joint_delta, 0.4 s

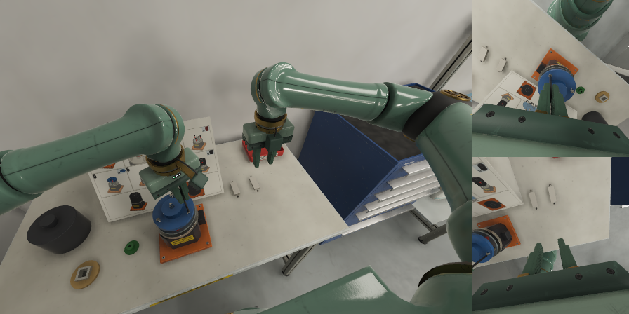R joints 85 47 -79 113 126 -118 107, 422 -202 260, 0 0 -100, -2 -100 0, 30. L joints 81 18 -81 106 121 -121 -29, 392 25 237, 0 0 -100, -38 92 0, 4. Torso joints 411. Base. Camera 120 -25 629, 66 -21 -72, -31 -95 0

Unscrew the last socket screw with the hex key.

R499500500500499500500500 L421486587504516378044496 B500500500
